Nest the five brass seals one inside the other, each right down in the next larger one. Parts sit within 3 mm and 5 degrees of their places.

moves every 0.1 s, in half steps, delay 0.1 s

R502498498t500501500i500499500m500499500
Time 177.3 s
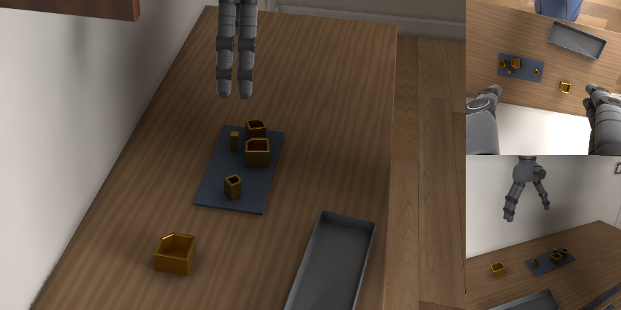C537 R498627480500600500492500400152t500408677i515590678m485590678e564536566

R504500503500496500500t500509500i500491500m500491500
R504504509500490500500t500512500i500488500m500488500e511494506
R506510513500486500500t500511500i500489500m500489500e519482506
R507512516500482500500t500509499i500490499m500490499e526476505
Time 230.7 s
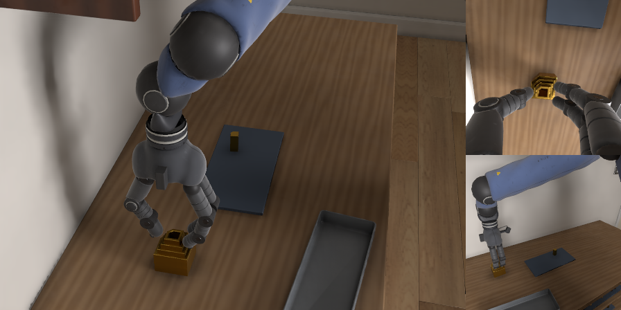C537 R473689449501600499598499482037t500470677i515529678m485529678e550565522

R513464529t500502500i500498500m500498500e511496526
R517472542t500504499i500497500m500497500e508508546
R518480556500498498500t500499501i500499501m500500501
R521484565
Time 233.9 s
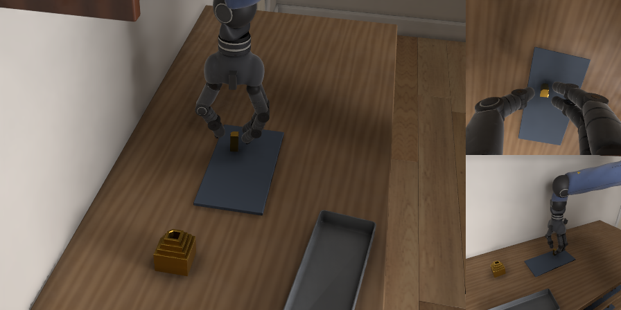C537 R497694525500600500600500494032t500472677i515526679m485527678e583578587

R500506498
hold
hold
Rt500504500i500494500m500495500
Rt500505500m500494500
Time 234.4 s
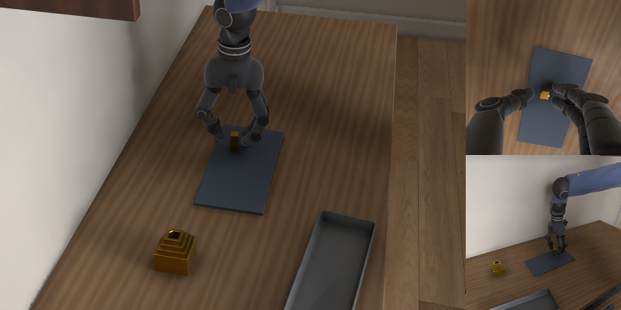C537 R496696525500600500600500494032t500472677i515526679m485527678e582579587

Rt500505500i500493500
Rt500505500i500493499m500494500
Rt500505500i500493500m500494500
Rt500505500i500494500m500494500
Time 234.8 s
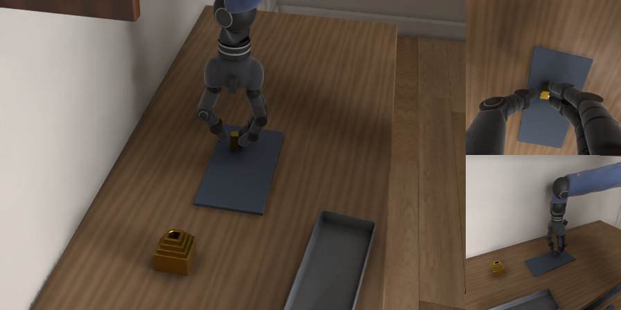C537 R496696525500600500600500494019t500478677i515518678m485520678e582580587

Rt500505500i500494500m500494500
Rt500505500i500494500m500494500
Rt500501500i500499500m500497500
Rt500503498i500497498m500497498
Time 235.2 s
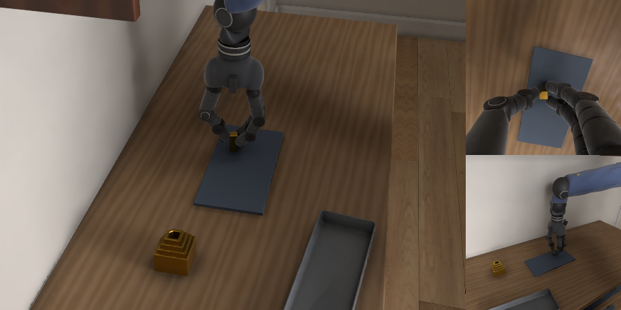C537 R496696525500600500600500494010t500482677i515513679m485515679e582579587

Rt500506497i500495497m500496497
hold
Rt500504499i500497499m500497499
R502494498
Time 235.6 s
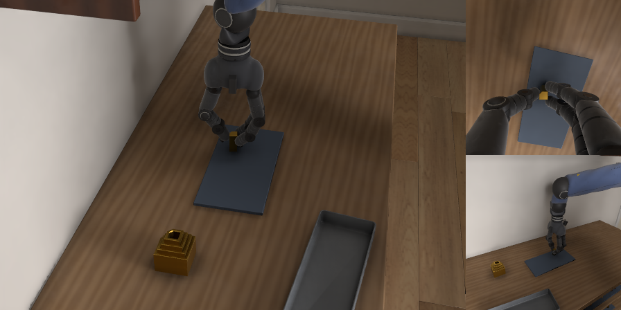C537 R496696525500600500600500494009t500483676i515513678m485514678e582580587

R503484496e501490492
R501474494
R498466487
R495464481
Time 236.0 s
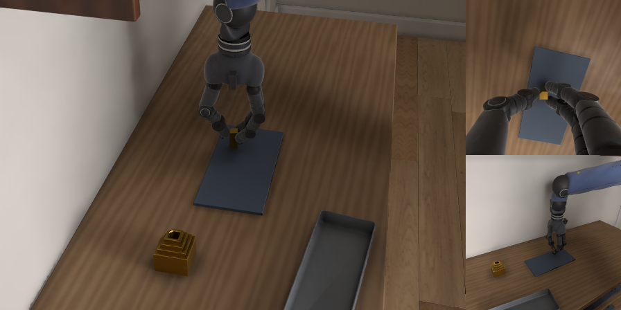C537 R496693524500600500600500494009t500482677i515513678m485515678e583577586

R493466470502502498500t500505498i500496499
R492468464i500496498m500496498
R489470457500504500500t500506497i500495498
R488472453t500506498
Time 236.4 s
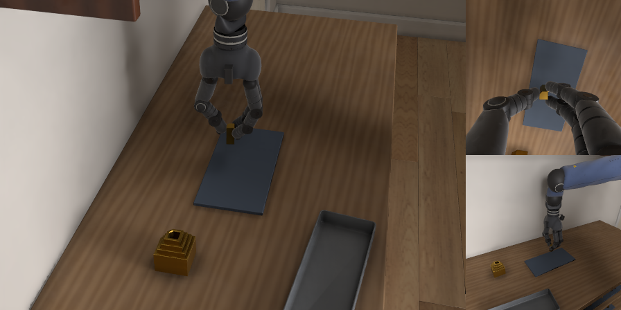C537 R495686518501600501600500493009t500483677i515513678m485515678e581574581

R485478448500506500500
R484480442500506500500e471488460
R483482438500506500500
R483484436500506500500
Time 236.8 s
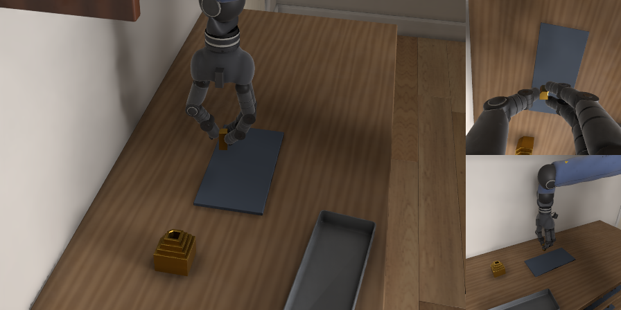C537 R491682507501600501599499489008t500483676i515513678m485515678e576571574

R481486436500506500500
R481490436498506500500e467498457
R482490432498506502500
R480490431500506502500
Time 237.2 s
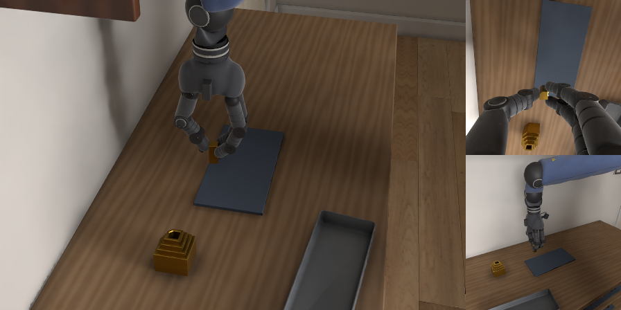C537 R487680493501600500599499484008t500483676i515513678m485515678e569569564

R480492431500506500500
R482494432500506500500
R484494434500506500500e470500454
R483494438500506502500
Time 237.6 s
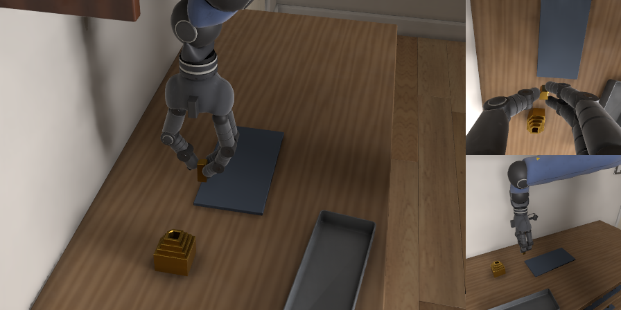C537 R482679479501600501598499480008t500483676i515513678m485515678e561569554

R483496438498506502500
R484498440498506500500
R484498444500506500500
R484498444500506502500e476504455
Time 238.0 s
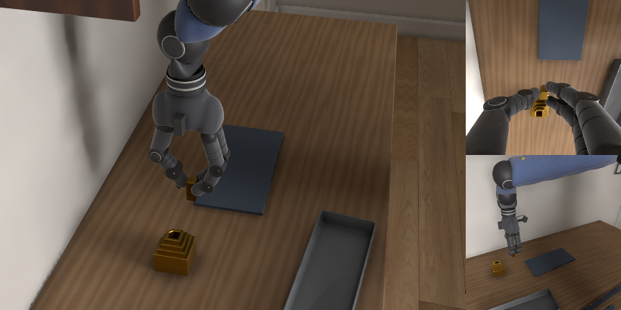C537 R478679466501600500597499475008t500483676i515513678m485515678e555569544

R485500448
R486502453500502500500
R488502457500502500500
R489502461
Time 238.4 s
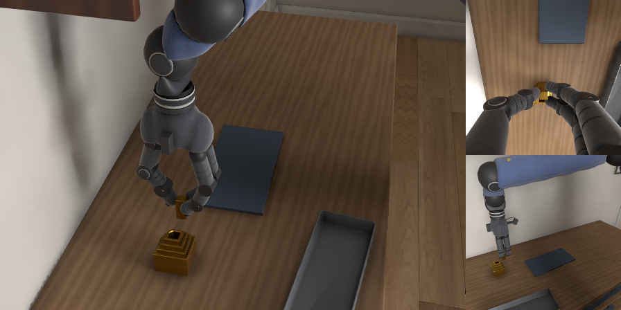C537 R475680456501600500596499473008t500483676i515513678m485515678e551569534

R492500466
R495502473
R497502483
hold
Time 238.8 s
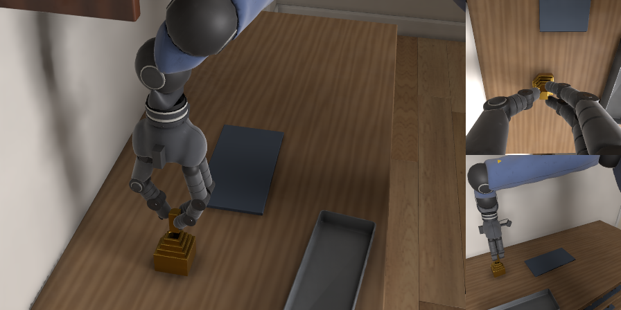C537 R473681450501600500596499472008t500483676i515513678m485515678e548571528

R502496498
hold
R503496496
R501498496
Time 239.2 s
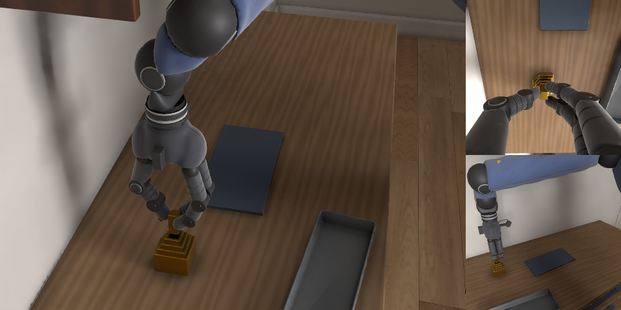C537 R473681449501600500596499472008t500483676i515513678m485515678e547571528

R499500496500498500500
R499502496
R501502496
hold
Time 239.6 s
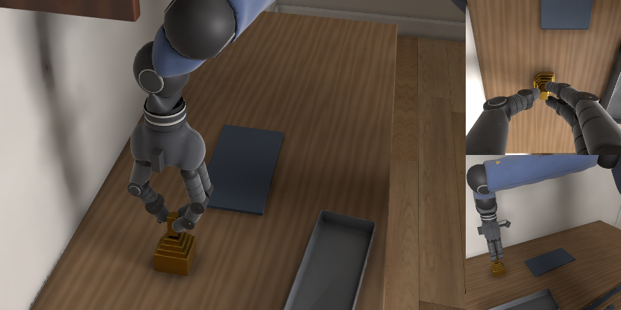C537 R472681449501600500596499473008t500483676i515513678m485515678e547571528

hold
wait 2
R502500498
hold
R500500498
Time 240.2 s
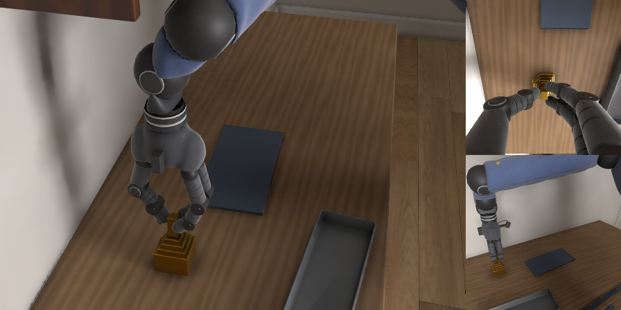C537 R472682449501600500596499473008t500483676i515513678m485515678e547572528

R500500498
R502502498
R502502498
R502502498
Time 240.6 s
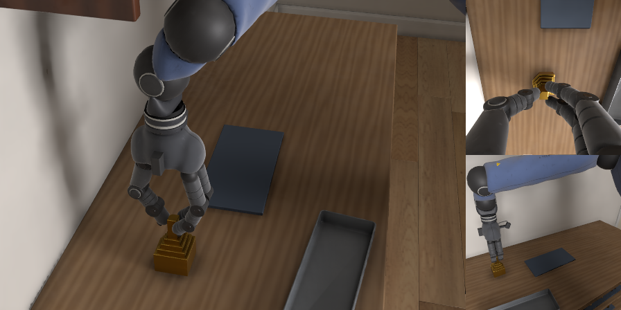C537 R472683449501600500596499473008t500483676i515513678m485515678e546572528

R502502498
R502502498
R502502498
R502504498
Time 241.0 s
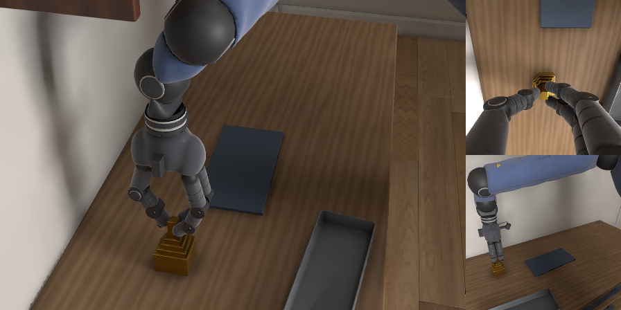C537 R472684449501600500596499473008t500483676i515513678m485515678e546573528

R500506498
R501506496
R503506496
R502504498
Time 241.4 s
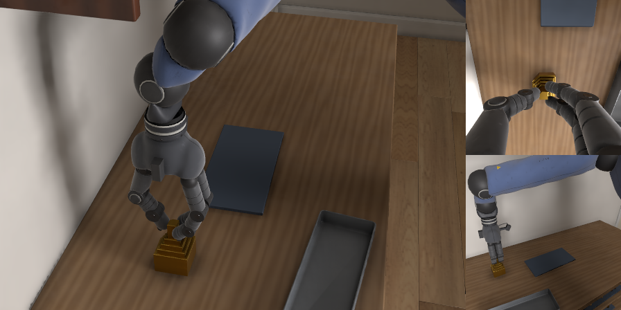C537 R472686449501600500596499473008t500483676i515513678m485515678e545574528

R502504498
R502502498
hold
hold
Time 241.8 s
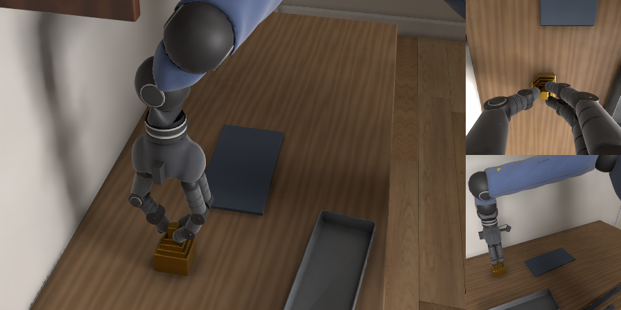C537 R472687449501600500596499473008t500483676i515513678m485515678e545574528

Rt500504498i500497499m500497499
Rt500501500i500499500m500499500
Rt500499500i500501500m500501500
Rt500498500i500502500m500502500
Rt500497500i500504500m500504500
Rt500496500i500505500m500504500
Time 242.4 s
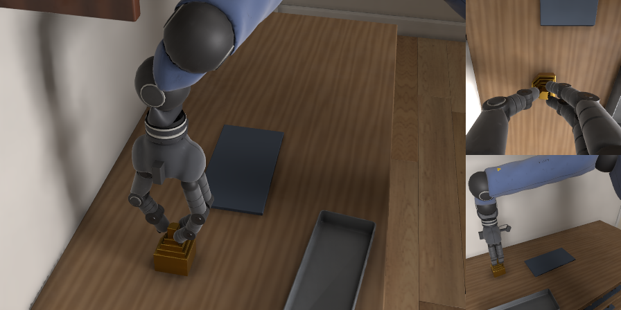C537 R472687449501600500596499473012t500481677i515514678m485517678e545574528

Rt500488500i500514500m500512500
Rt500488500i500514500m500512500
Rt500491500
hold
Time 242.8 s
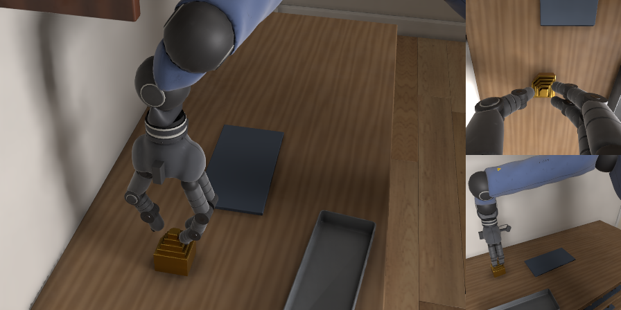C537 R472687449501600500596499473035t500470677i515527678m485527678e545574528

hold
hold
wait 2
R504484503t500492500i500508500m500508500e505492497
R506472509t500484500i500516500m500516500
